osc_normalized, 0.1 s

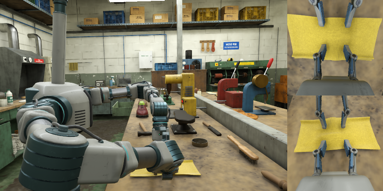R 446 -138 869, 0 78 -63, 100 0 0, 53. L 442 -60 868, 0 -36 -93, -100 0 0, 52. Base. Camera 387 -846 1242, -1 99 -12, 100 1 -3

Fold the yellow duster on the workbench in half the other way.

[-0.005, -0.002, 0.006, -0.013, -0.005, 0.000, 0.11, 0.001, 0.000, 0.006, 0.013, 0.005, 0.014, 0.12, 0.000, 0.000, 0.000]
